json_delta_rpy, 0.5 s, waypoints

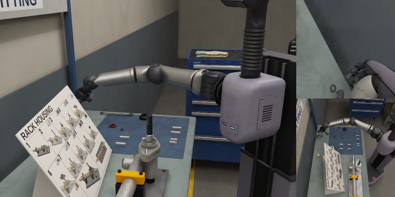R 532 -581 30, 0 0 -100, 94 -33 0, 14, tips 14 20 91, 14 58 92, 5 36 63, -8 34 56. Base. Camera 782 759 572, -41 -86 -31, -90 43 -1

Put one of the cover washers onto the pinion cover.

{"arm": {"position": {"x": 1.9, "y": -0.7, "z": -17.7}, "rotation": {"roll": 0.0, "pitch": -0.1, "yaw": -0.5}, "thumb": {"thumb_x": -0.1, "thumb_y": -0.3, "thumb_z": 0.1}, "index": {"index_x": -0.6, "index_y": 0.3, "index_z": 0.0}, "middle": {"middle_x": 0.0, "middle_y": 0.0, "middle_z": 0.2}, "ring": {"ring_x": 0.0, "ring_y": 0.0, "ring_z": 0.2}}, "base": {"forward": 0.0, "left": 0.1, "turn_left": 0.0}}
